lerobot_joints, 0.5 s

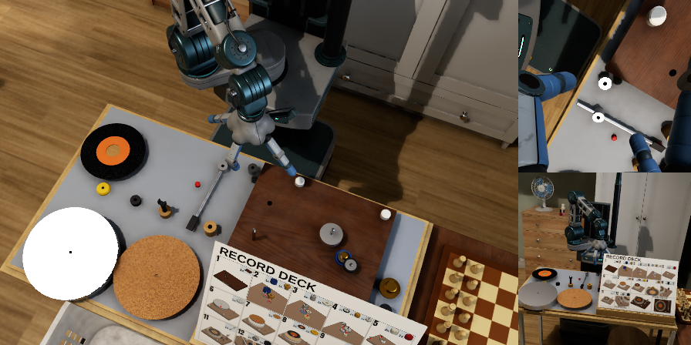R joints 46 -103 -6 134 0 52 69, 316 93 898, 0 1 -100, 98 -22 0, 101, tips 0 -58 157, 124 0 138, 0 62 158, -124 0 138. Torso joints 530. Base. Camera 907 370 2053, -41 -18 -89, -42 91 1
{"j1.pos": 46.4, "j2.pos": -102.7, "j3.pos": -6.4, "j4.pos": 134.2, "j5.pos": -0.1, "j6.pos": 51.8, "j7.pos": 68.8, "grip.pos": 63, "thumb_x.pos": 0.0, "thumb_y.pos": -58.2, "thumb_z.pos": 157.5, "index_x.pos": 123.7, "index_y.pos": 0.0, "index_z.pos": 138.4, "middle_x.pos": 0.0, "middle_y.pos": 61.5, "middle_z.pos": 157.7, "ring_x.pos": -124.2, "ring_y.pos": 0.0, "ring_z.pos": 138.0, "t1.pos": 530.2, "forward.pos": 0.0, "left.pos": 0.0, "turn_left.pos": 0.0}

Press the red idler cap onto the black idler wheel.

{"j1.pos": 53.2, "j2.pos": -85.3, "j3.pos": 2.1, "j4.pos": 132.7, "j5.pos": 0.2, "j6.pos": 45.2, "j7.pos": 44.6, "grip.pos": 36, "thumb_x.pos": 0.0, "thumb_y.pos": -34.9, "thumb_z.pos": 131.4, "index_x.pos": 124.6, "index_y.pos": 0.0, "index_z.pos": 137.7, "middle_x.pos": 0.0, "middle_y.pos": 38.3, "middle_z.pos": 140.8, "ring_x.pos": -124.5, "ring_y.pos": 0.0, "ring_z.pos": 137.7, "t1.pos": 530.2, "forward.pos": 0.0, "left.pos": 0.0, "turn_left.pos": 0.0}
